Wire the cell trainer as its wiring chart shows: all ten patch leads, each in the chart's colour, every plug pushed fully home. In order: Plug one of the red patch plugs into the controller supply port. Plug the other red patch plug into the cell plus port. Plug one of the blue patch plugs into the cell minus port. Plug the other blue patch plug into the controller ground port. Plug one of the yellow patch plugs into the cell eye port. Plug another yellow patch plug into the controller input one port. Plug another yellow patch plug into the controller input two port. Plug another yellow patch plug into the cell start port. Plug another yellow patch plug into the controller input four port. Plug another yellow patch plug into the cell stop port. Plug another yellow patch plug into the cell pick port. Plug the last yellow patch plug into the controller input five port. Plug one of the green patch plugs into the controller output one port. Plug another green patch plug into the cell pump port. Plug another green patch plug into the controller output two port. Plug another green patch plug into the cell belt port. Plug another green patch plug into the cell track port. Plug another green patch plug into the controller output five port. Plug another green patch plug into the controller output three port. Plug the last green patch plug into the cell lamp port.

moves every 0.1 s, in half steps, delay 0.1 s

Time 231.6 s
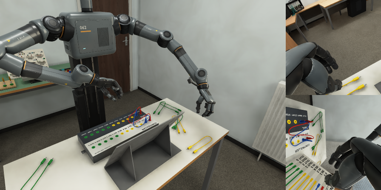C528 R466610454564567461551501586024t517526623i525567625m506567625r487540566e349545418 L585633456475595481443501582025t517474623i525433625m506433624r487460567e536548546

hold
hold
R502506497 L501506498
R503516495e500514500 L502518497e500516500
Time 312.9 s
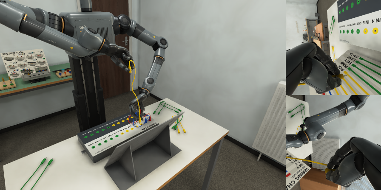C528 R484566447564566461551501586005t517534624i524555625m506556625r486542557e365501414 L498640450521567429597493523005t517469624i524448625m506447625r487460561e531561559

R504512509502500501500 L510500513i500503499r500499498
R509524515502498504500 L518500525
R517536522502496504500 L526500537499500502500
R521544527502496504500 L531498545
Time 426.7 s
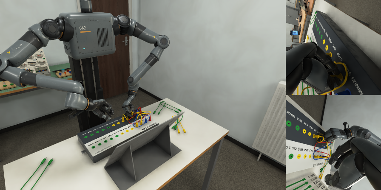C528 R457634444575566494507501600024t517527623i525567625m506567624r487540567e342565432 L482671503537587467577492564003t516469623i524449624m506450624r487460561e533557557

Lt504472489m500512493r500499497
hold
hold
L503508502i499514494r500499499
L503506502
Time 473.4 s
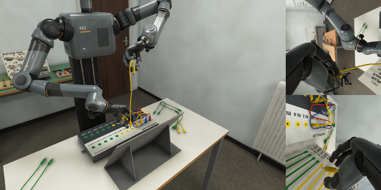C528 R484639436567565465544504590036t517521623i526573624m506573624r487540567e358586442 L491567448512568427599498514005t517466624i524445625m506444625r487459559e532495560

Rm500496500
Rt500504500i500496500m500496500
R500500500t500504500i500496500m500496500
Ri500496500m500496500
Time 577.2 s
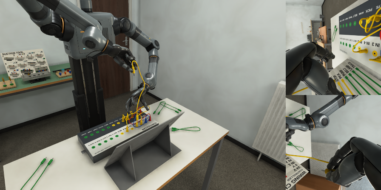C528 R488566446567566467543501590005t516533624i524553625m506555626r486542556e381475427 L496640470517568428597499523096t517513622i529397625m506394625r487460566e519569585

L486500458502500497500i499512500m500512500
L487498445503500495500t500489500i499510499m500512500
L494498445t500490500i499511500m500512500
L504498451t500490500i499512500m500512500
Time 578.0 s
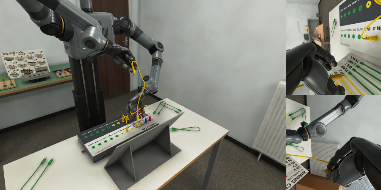C528 R488566446567566467543501590004t516533624i524553625m506555626r486542556e381475427 L495640453520568430597496523045t517487624i526425625m506425625r487460566e525570567

Lt500497499i500503499m500503499r500500499
Lt500499500i500501500m500502500r500500501
Lt500495500
Lt500498500r500500501
Lt500494499i500503499m500503499r500499498
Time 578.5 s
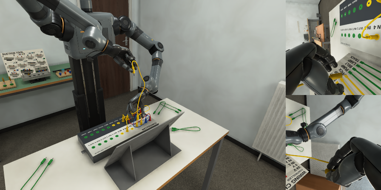C528 R488566446567566467543501590004t516533624i524553625m506555626r486542556e381475427 L495640452520568430597496523039t517483624i526427625m506427624r487460567e525570567

Lt500498500i500501500m500501500r500499500
Li500499500m500499500
L502502501r500500501
L504502500i500500501m500500501
L504502500t500495500i500505500m500505500
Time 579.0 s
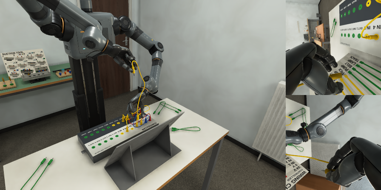C528 R488566446567566467543501590004t516533624i524553625m506555626r486542556e381475427 L496640453520568430597496523036t517480624i526427625m506427624r487459567e525570567

hold
Lt500495500i499507500m500506500
Lt500496500i500505500m500505500
Lt500496500i499505500m500505500
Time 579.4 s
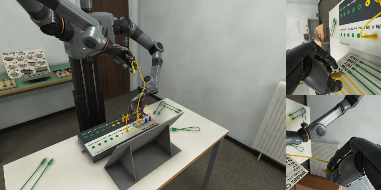C528 R488566446567566467543501590004t516533624i524553625m506555626r486542556e381475427 L496640453520568430597496523025t517475624i525433625m506433625r487459567e524570567

Lt500496500i499506500m500506500
Lt500496500i499506500m500505500
Lt500495500i499506500m500505500
Lt500495500i499506500m500506500
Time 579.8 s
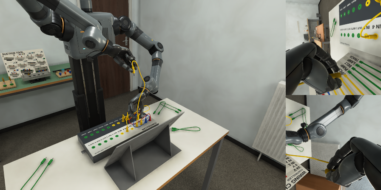C528 R488566446567566467543501590004t516533624i524553625m506555626r486542556e381475427 L496640453520568430597496523014t517470624i525440625m506440625r487459567e524570567

Lt500495500i499506500m500505500
Lt499500500i499507500m500506500
Lt500495499i500504499m500503499
Lt501489497i499506497m500505497r500500498
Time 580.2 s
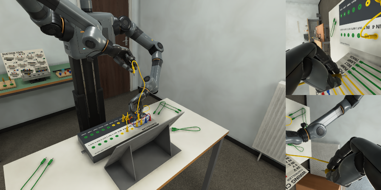C528 R488566446567566467543501590004t516533624i524553625m506555626r486542556e381475427 L496640453520568430597496523007t517469624i524446626m506444626r487459567e524570567

Lt501485496i499506497m500506497r500500497
hold
Lr500500497
Lr500500497
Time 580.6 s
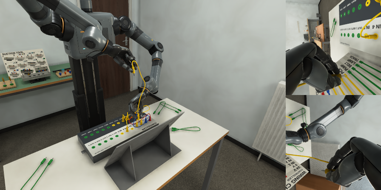C528 R488566446567566467543501590004t516533624i524553625m506555626r486542556e381475427 L496640453520568430597496523005t516467624i524446625m506445625r487459564e524570567

hold
Lr500500497
hold
hold
R496520502502498501500 L513496513r500499497
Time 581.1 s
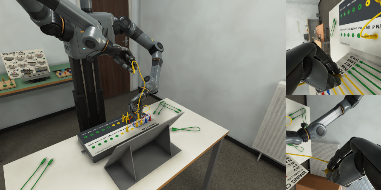C528 R488566446567566467543501590004t516533624i524553625m506555626r486542556e381475427 L496640453520568430597496523005t516467624i524446625m506445625r487459560e524570567

R491542504502496504500 L526492526
R485558505501494506500 L536488536499500502500
R482568506501494506500 L542484547498498503500
R481576507503494507500 L538480556
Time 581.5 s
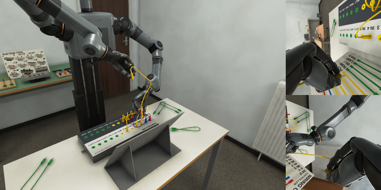C528 R485576447566569470540501591004t516533624i524553625m506555626r486542556e383479423 L502638459519568430597497523005t516467624i524446625m506445625r487458557e524568573

R481576507503494507500 L533482560497500501500
R480578509503492507500 L529482563
R480578509504492505500 L522482563499500502500
R479580508504494505500 L514480565499500502500
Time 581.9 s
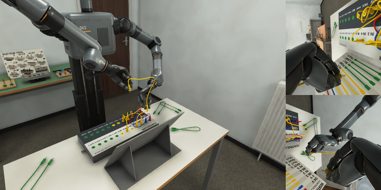C528 R481593449564573475535501594004t516533624i524553625m506555626r486542556e388490417 L509634472519568429597498523005t516467624i524447625m506445625r487458557e521564586

R479578508503494507500 L505482564
R481576507503492507500 L499484558
R483576508503492507500 L496488549
R483576508503494507500 L494492536
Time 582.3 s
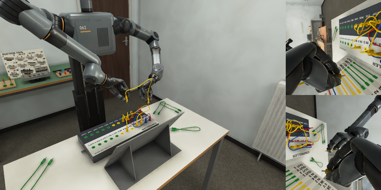C528 R477610450562576480530500595004t516534624i524553625m506555626r486542556e391503412 L510630486518568428597499523005t516467624i524447625m506445625r487458557e518556598

R483578508502496504500t501512497 L495496523
R482576510501498503500 L497498512
R481576512e510562495
R480576514i500494498m500493496
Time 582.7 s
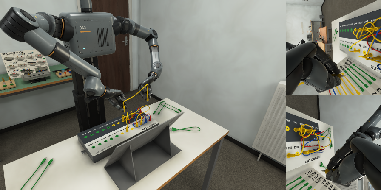C528 R474627453560578483528500596004t516534624i524553625m506556626r486542556e393517409 L509629490518567428597499523005t516467624i524447625m506445625r487458557e515553602

R482576515
R482576515
R486578515
R490580513
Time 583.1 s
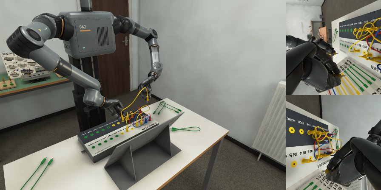C528 R470644456560578483528500596003t516534624i524552624m506555625r486542556e394532409 L509629490518567428597499523005t516467624i524447625m506445625r487458557e515552602

R494578510
R496568507
R498554503
R501540503e487546510
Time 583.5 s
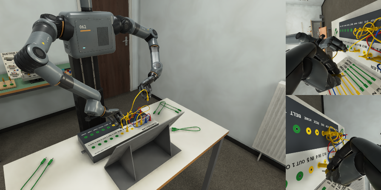C528 R469660458560578483528500596003t516534624i524552624m506555625r486542556e393548412 L509629490518568428597499523005t516467624i524447625m506445625r487458557e515552602

R501528503e489534507
R500514500e492518505 L500500500
R500504500e496504502
Re500500500
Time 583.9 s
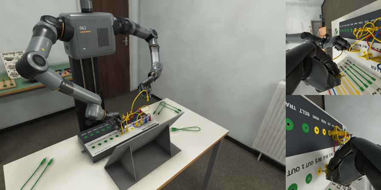C528 R469665458560578483528500596003t516534624i524552624m506555625r486542556e390556414 L509629490518568428597499523005t516467624i524447625m506445625r487458557e515552602

Re500500500
Re500498500
Re500500500
hold
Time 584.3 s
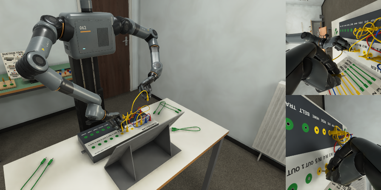C528 R469665458560578483528500596003t516534624i524552624m506555625r486542556e390556414 L509629490518567428597499523005t516467624i524447625m506445625r487458557e515553602

R500500500500498504500
R501500498496498510500
R501502498497498512500
R502502497497498512500
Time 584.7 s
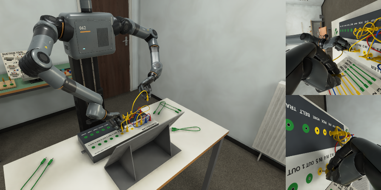C528 R469666458557580482527502596003t516534624i524552624m506555625r486542556e395553414 L509629490518567428597499523005t516467624i524447625m506445625r487458557e515553602

hold
hold
hold
hold
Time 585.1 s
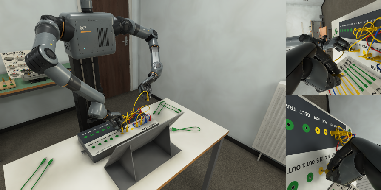C528 R469666458553583482526504596003t516534624i524552624m506555625r486542556e401549414 L509629490518567428597499523005t516467624i524447625m506445625r487458557e515553602

hold
hold
hold
hold
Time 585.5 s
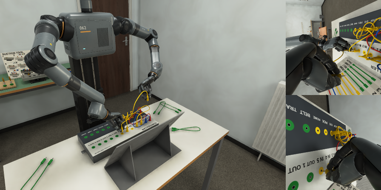C528 R469666458553583482526504596003t516534624i524552624m506555625r486542556e401549414 L509629490518567428597499523005t516467624i524447625m506445625r487458557e515553602

hold
hold
hold
hold
R501500498
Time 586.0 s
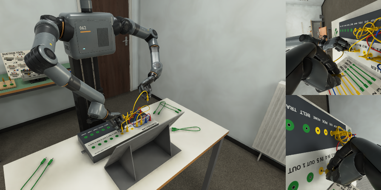C528 R469666458553583482526504596003t516534624i524552624m506555625r486542556e401549414 L509629490518567428597499523005t516467624i524447625m506445625r487458557e515553602

R501502498
R500504500
hold
R500502500
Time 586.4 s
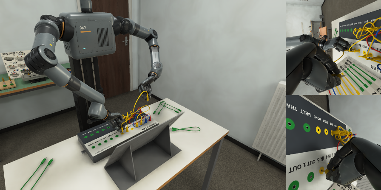C528 R469666457553583482526504596003t516534624i524552624m506555625r486542556e401550414 L509629490518567428597499523005t516467624i524447625m506445625r487458557e515553602

R500502500
R500504500
R500504500
R498506499
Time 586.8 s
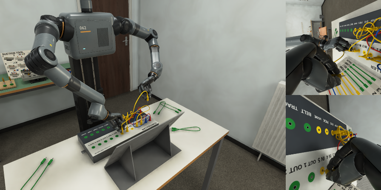C528 R469667457553583482526504596003t516534624i524552624m506555625r486542556e401550414 L509629490518567428597499523005t516467624i524447625m506445625r487458557e515553602

R498506499t501511497i500496499m500494498
R499504497t501510497i500497499r500500501
R501504498t501511497i500496499
Rt501512496m500493497
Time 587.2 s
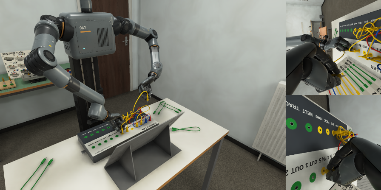C528 R469668457554583482526504596003t516534624i524552625m506555626r486542557e400551415 L509629490518567428597499523005t516467624i524447625m506445625r487458557e515553602

Rt501513496i500495498
Rt502516495i499494497m500491496
Rt503523492i499490496m500488494
Rt504529488i499487494m500485492
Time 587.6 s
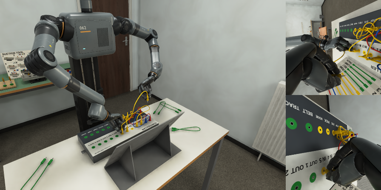C528 R469668457554583482526504596003t516534624i524551624m506555625r486542557e400551415 L509629490518567428597499523005t516467624i524447625m506445625r487458557e515553602

hold
Rr500500499
R501504498
R501506498
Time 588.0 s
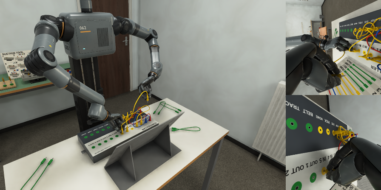C528 R469668457553583482526504596001t517535624i524550624m506555625r486542557e400552415 L509629490518567428597499523005t516467624i524447625m506445625r487458557e515553602

R502508501
R502508501
R501508498
R501508498
